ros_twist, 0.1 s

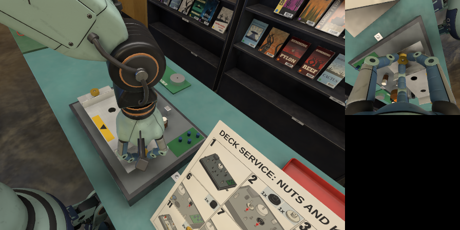R 259 -93 909, 0 0 -100, -43 90 0, 19, tips 0 -18 145, 16 10 146, -15 7 145. Base. Camera 138 -286 1295, 49 45 -75, 72 -69 6

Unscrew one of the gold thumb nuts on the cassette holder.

twist: {linear: {x: 0.000, y: 0.000, z: 0.000}, angular: {x: 0.01, y: 0.00, z: 0.60}}
gripper: {position: 0.004}
thumb: {thumb_x: 0.000, thumb_y: 0.000, thumb_z: 0.000}
index: {index_x: 0.000, index_y: 0.000, index_z: 0.000}
middle: {middle_x: 0.000, middle_y: 0.000, middle_z: 0.000}
cmd_vel: {linear: {x: 0.000, y: 0.000}, angular: {z: 0.00}}
